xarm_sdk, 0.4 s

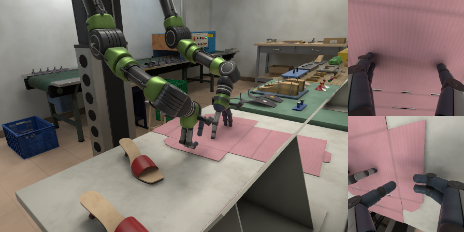R 531 -158 839, 0 33 -94, 0 -94 -33, 31, tips 0 -27 129, 12 21 129, -12 21 129. L 536 35 816, 0 1 -100, 2 -100 -1, 126, tips 0 76 144, 12 -73 147, -12 -74 147. Base. Camera 924 -818 1213, -56 76 -34, 81 58 -4
right.set_servo_cartesian([531.4, -157.7, 839.1, -160.4, 0.0, 0.3])
right.set_gripper_position(210)
right.move_thumb(0.0, -27.1, 129.2)
right.move_index(11.5, 21.2, 129.2)
right.move_middle(-11.5, 21.2, 129.3)
left.set_servo_cartesian([536.2, 35.2, 815.8, -179.5, -0.1, 1.1])
left.set_gripper_position(850)
left.move_thumb(0.0, 76.2, 144.2)
left.move_index(11.5, -73.0, 146.8)
left.move_middle(-11.5, -74.1, 147.2)
base.move(0.0, 0.0, 0.0)

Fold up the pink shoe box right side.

right.set_servo_cartesian([532.6, -148.6, 855.7, -160.3, 0.0, 0.3])
right.set_gripper_position(239)
right.move_thumb(0.0, -27.3, 129.3)
right.move_index(11.5, 25.5, 130.2)
right.move_middle(-11.5, 25.5, 130.3)
left.set_servo_cartesian([534.6, 34.5, 811.3, -180.1, 0.0, 1.1])
left.set_gripper_position(793)
left.move_thumb(0.0, 76.8, 144.7)
left.move_index(11.5, -68.4, 148.5)
left.move_middle(-11.5, -68.0, 148.2)
